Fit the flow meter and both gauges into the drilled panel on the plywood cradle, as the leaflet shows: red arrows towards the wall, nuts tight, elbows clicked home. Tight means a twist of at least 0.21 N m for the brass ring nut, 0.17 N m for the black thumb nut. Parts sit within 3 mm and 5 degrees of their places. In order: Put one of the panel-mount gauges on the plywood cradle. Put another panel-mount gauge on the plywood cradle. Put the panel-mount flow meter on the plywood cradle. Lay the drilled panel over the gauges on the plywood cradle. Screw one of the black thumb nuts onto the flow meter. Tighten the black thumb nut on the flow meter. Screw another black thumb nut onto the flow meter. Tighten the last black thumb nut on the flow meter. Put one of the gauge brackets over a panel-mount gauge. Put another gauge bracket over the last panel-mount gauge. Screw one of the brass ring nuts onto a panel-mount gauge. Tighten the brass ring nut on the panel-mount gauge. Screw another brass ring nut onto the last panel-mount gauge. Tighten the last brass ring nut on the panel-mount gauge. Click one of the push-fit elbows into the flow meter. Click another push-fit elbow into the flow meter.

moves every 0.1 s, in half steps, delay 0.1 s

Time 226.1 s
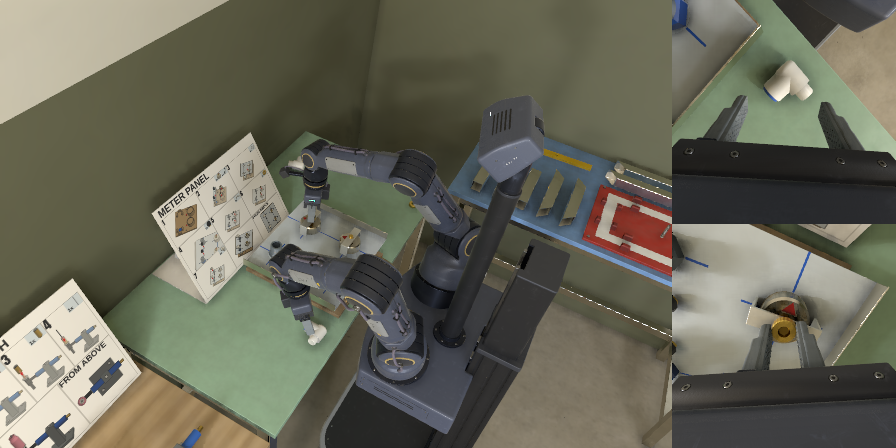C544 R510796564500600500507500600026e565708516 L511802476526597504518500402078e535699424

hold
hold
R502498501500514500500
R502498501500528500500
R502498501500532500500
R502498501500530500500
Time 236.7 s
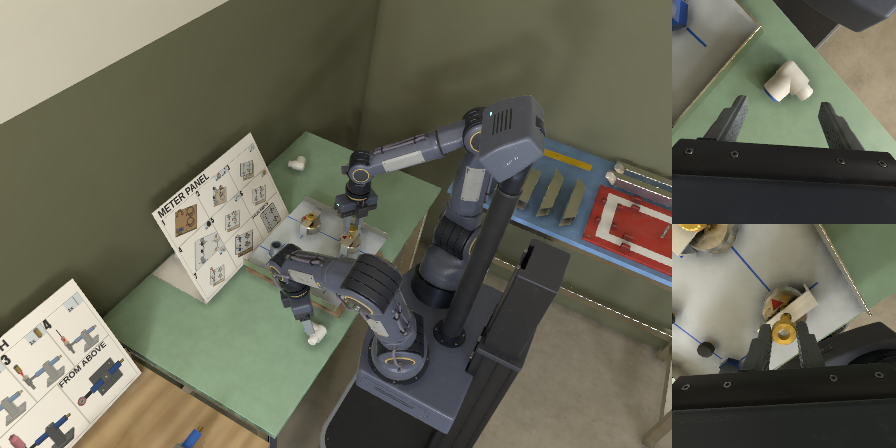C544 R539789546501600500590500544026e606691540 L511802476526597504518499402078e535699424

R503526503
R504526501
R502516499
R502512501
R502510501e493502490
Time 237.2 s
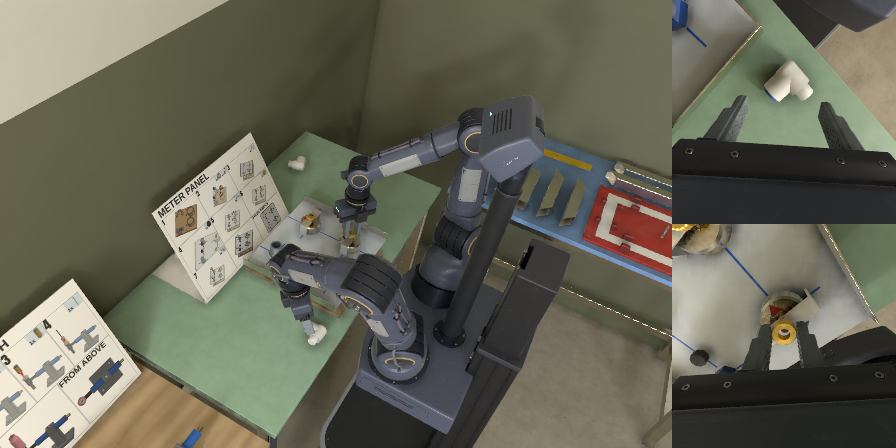C544 R539795547501600500590500544026e603691539 L511802476526597504518500402078e535699424

R504506499
hold
hold
R502502499500544500500
R504502499500590500500e491500465
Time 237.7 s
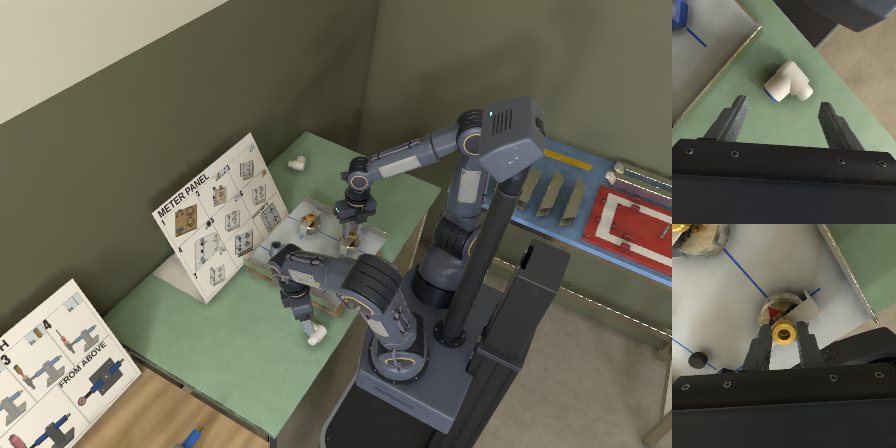C544 R539795547501600500591500541026e602691538 L511802476526597504518499402078e535699424

R504502499500608500500
R504502499502612499500e488504447
R502502499502614499500
R502502499500610500500e483510436
R502502499500612500500
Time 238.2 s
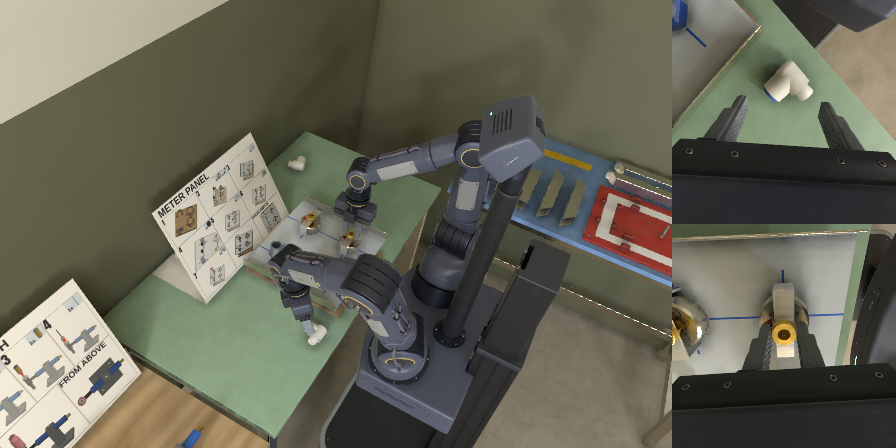C544 R539795547500600499578500438026e599692524 L511802476526597504518499402078e535699424

R502502499500612500500
R502502499500612500500e476522428
R502502499500602500500
R502500499500566500500
R502500499500524500500
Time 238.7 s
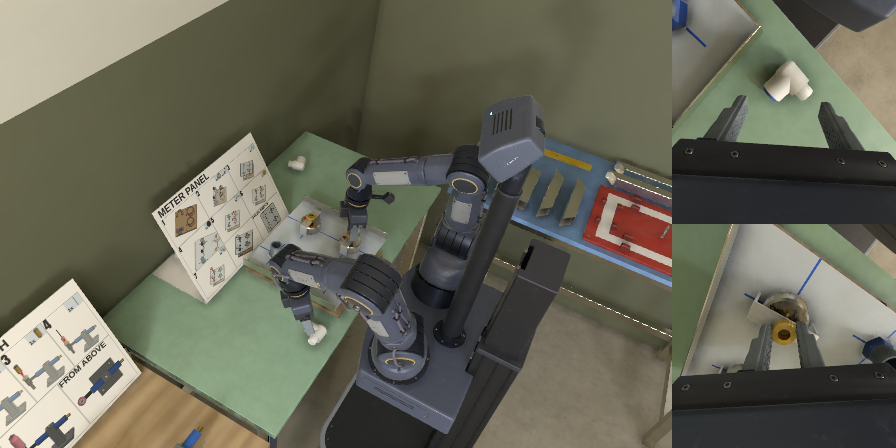C544 R539795547500600500502500400026e595697508 L511802476526597504518499402078e535699424

hold
R502500499500502500500
hold
R502500499500500500515
R502500499500500500511
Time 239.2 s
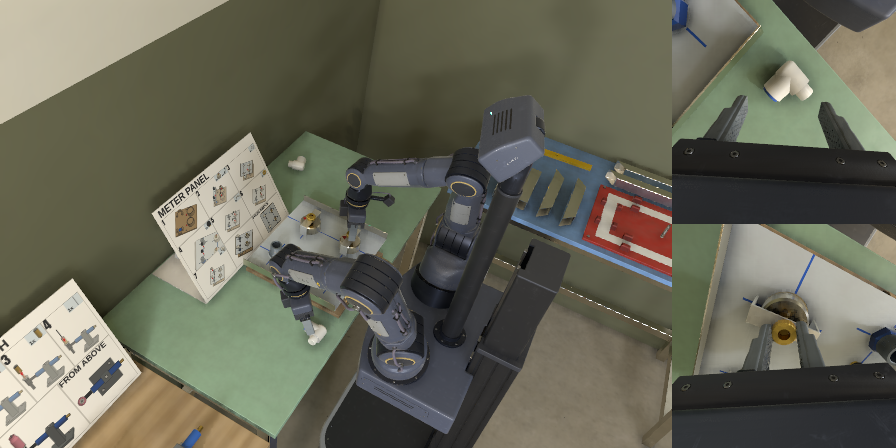C544 R539795547500600500500500400026e595697508 L511802476526597504518499402078e535699424

hold
hold
R502500501500492500500
R502500501500456500500
R502500501500418500500e517482549
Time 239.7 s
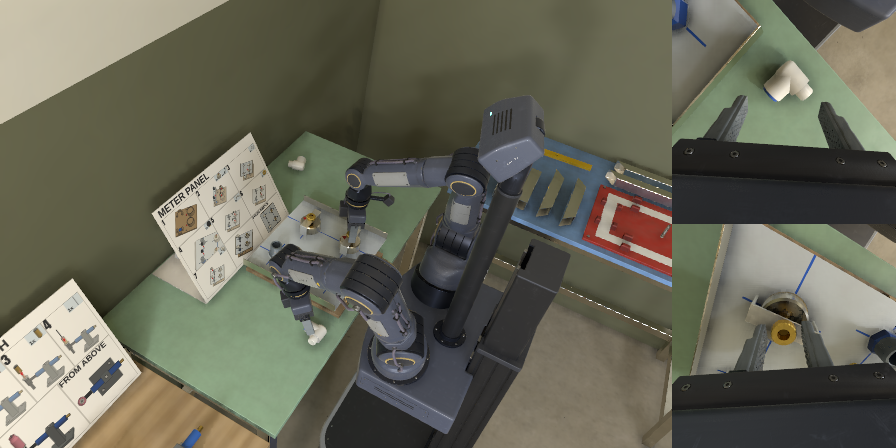C544 R539796547500600500513500401037e595696510 L511802476526596504518500402078e535699424

R502500501500398500500
R502498499500394500500e519484561
R502498499500392500500
R502498499500392500500e514488559
R502500501500392500500
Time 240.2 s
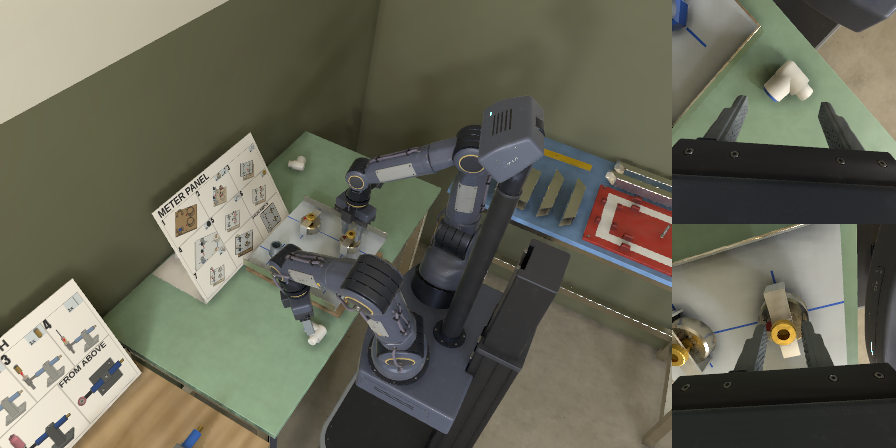C544 R539796547501600500589499455037e600692526 L511802476526597504518500402078e535699424

R502500501498396501500e511496549
R502500499498394501500
R502498499501394502500
R502498499501396502500e507498536
R502500499500396500500
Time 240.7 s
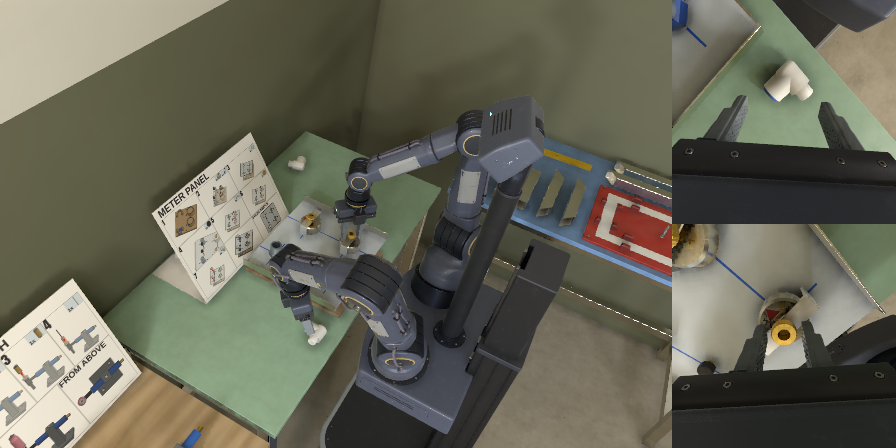C544 R539796547500600500588500548037e602691539 L511802476526597504518500402078e535699424

R502500499500392500500 L502500499
R502498501500400500500e504502526
R502498499500426500500
R502498499500454500500
R502500499498470501500
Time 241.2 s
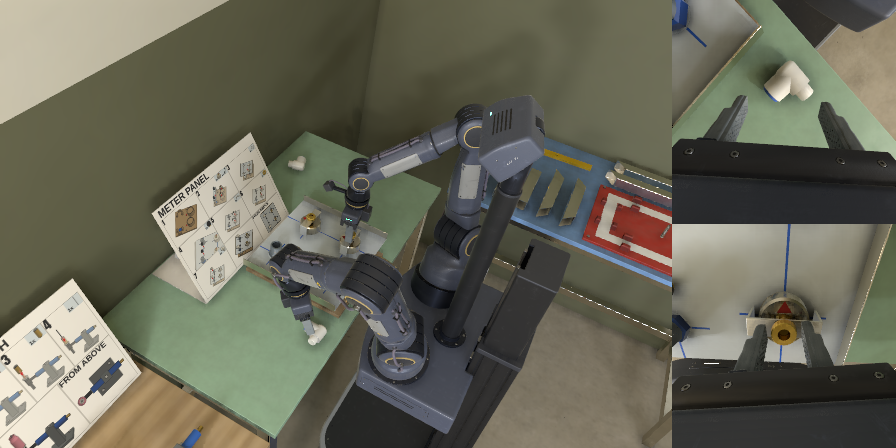C544 R539796547501600501530499595037e603692545 L511802476526597504518500402078e535699424

R502500499498472501500
R502500499500472500500e503502518
R504498499500472500500e505506536
R504498501500472500500e504510555
R502500501500474500500e502512562
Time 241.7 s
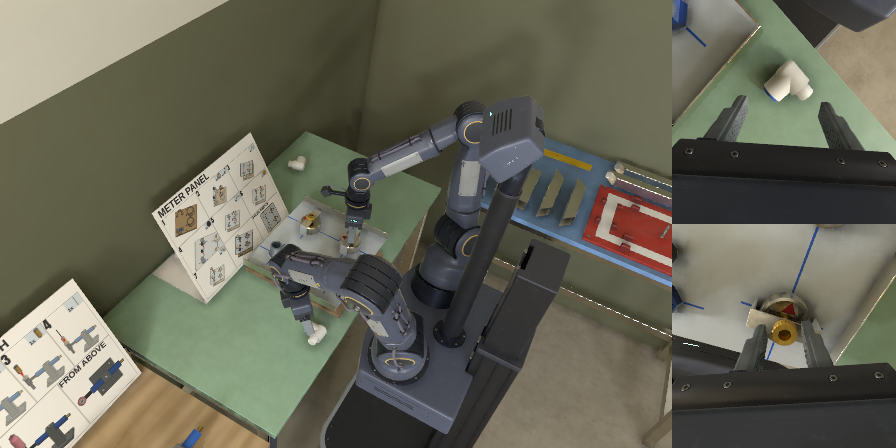C544 R539796547501600500504500600037e604693552 L511802476526597504518500402078e535699424

R502500499500474500500e501516565
R502498499500474500463e502518560
R502496499501484502500
R502498499499494502500
hold
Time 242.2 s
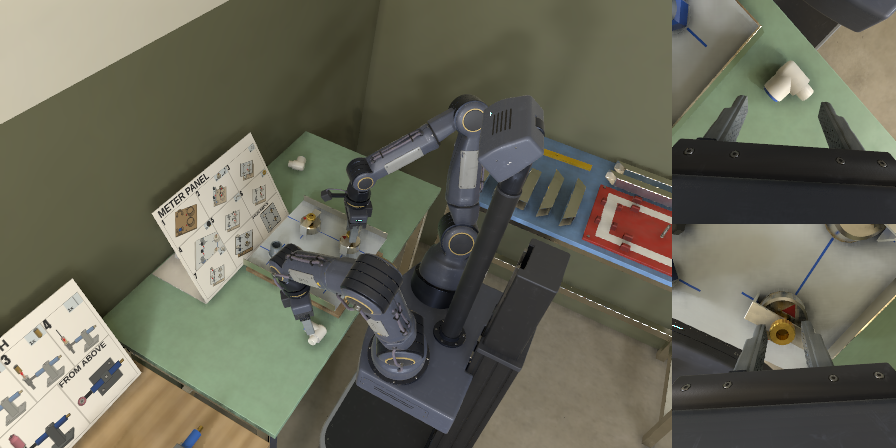C544 R539796547500600501487499599035e604696563 L511802476526597504518500402078e535699424

R502500499
hold
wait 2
R502500499500550500500
R502500499500598500500
R502500499500620500500
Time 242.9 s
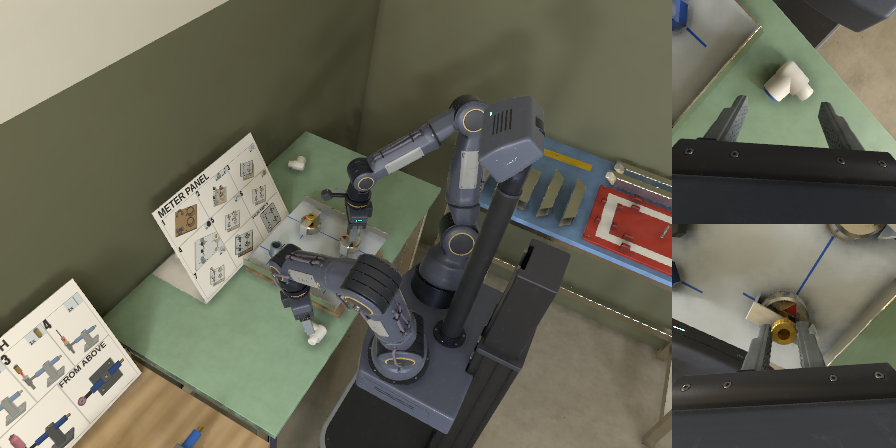C544 R539796547500600500511500599027e604696562 L511802476526597504518499402078e535699424

R502500499500620500500
R502500499500620500500
R502500499500620500500
R502500499500622500500
R502500501500622500500
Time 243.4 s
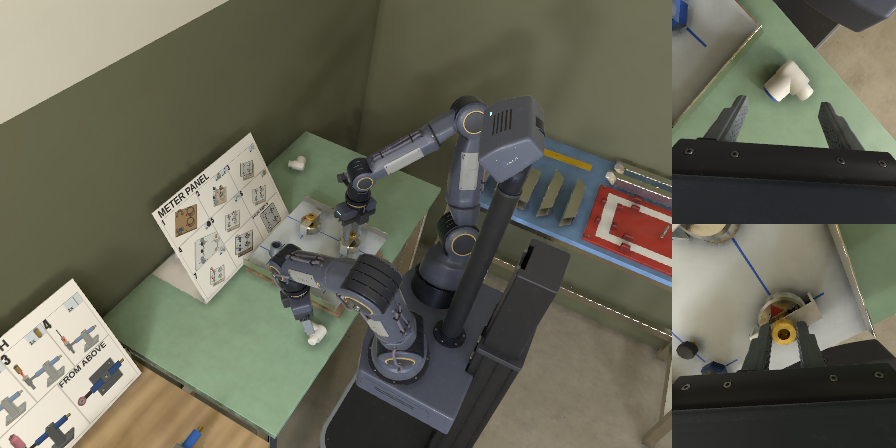C544 R539796547500600500593500537027e604695560 L511802476526597504518499402078e535699424

R502500501500622500500
R502500501500622500500
R502500501500620500500
R502498501500622500500
R502498501500620500500
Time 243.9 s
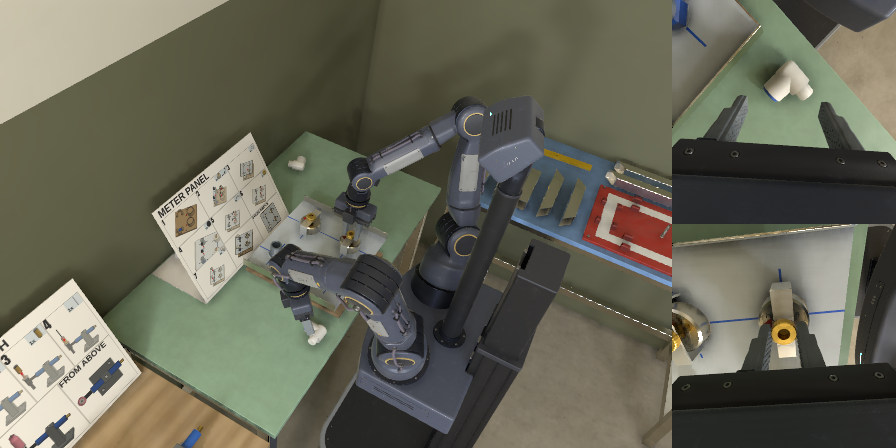C544 R539796547500600500574500433027e604694557 L511802476526597504518499402078e535699424

R502498499500622500500
R502498499500618500500
R502498499500620500500
R502498499500622500500
R502498499500620500500
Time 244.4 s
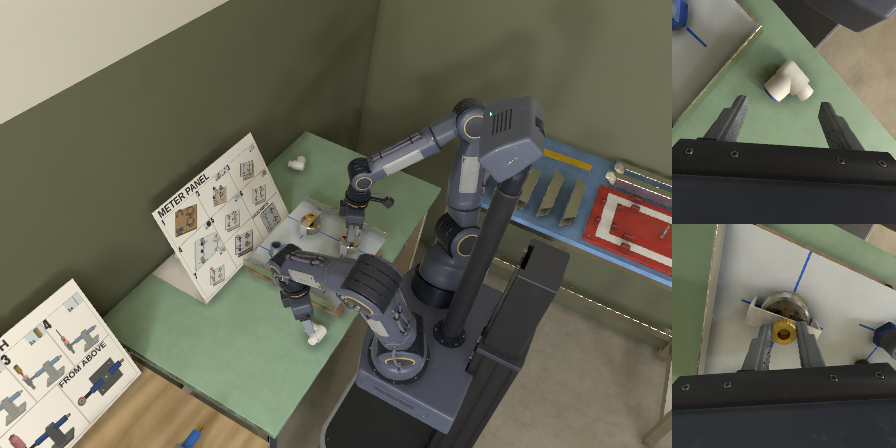C544 R539796547500600500472500404027e604693554 L511802476526597504518499402078e535699424

R502498499500620500500e499494477
R502498499500620500500
R502498499500622500500
R502498499500622500500
R502498499500618500500
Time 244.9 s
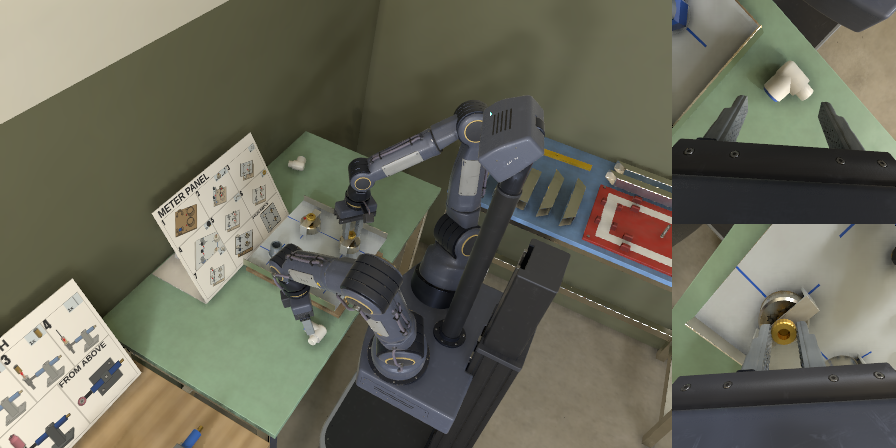C544 R539796547500600500402500482027e604692548 L511802476526597504518499402078e535699424

R502498499500622500500
R502498499500620500500
R502498499500622500500
R502498499500618500500
R502498499502612499500e494498460
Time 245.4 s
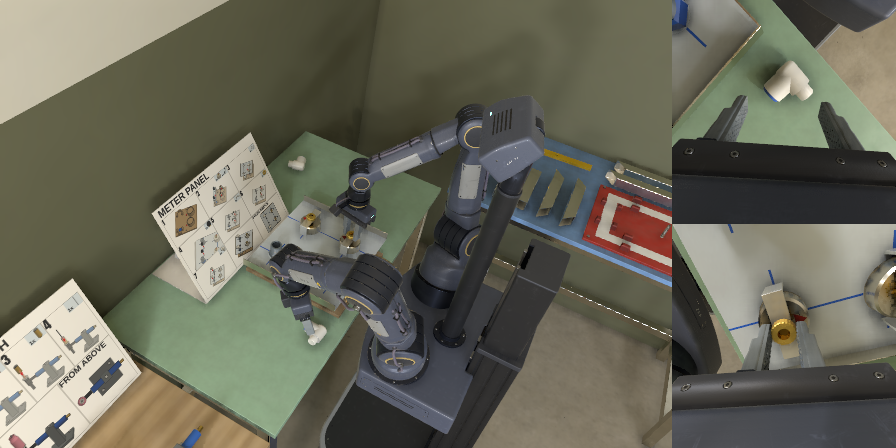C544 R539796547500600500439500580027e603691542 L511802476526597504518499402078e535699424

R502498499502574499500
R502498499500528500500
hold
hold
R502498499500498500514
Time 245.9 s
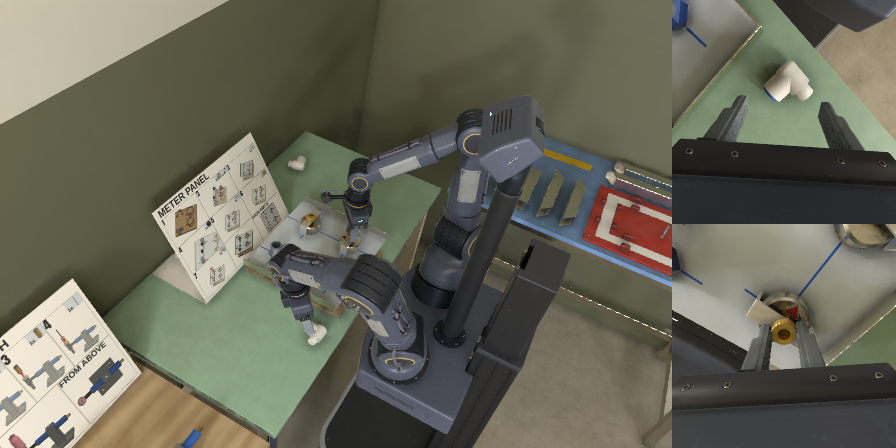C544 R539796547500600500479500598026e602691538 L511802476526597504518499402078e535699424

R502498499500500500510
hold
hold
hold
hold
R502498499501474502500
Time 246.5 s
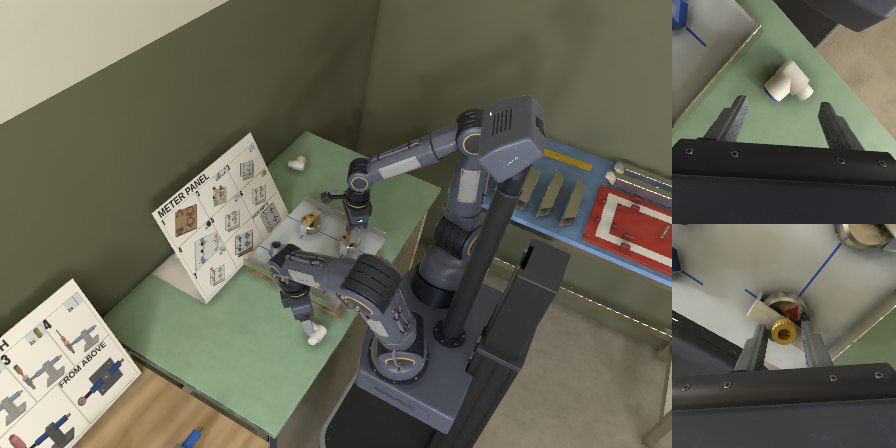C544 R539796547501600500479500598036e602691538 L511802476526597504518499402078e535699424

R502498499501428502500
R502498501500394500500
R502500501500384500500
R502498499500384500500
R502498499500380500500
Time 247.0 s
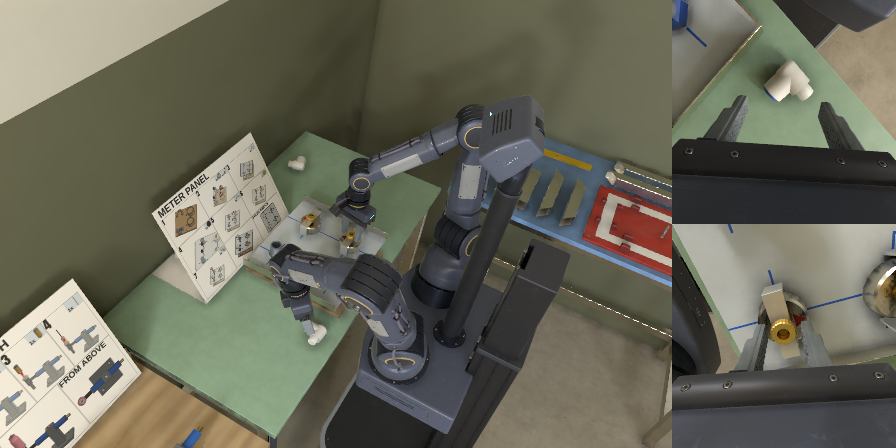C544 R539796547500600501411499546036e603692545 L511802476526597504518500402078e535699424

R502498499500382500500
R502500499500382500500
R504498499500384500500
R504498499500382500500
R502498499500382500500
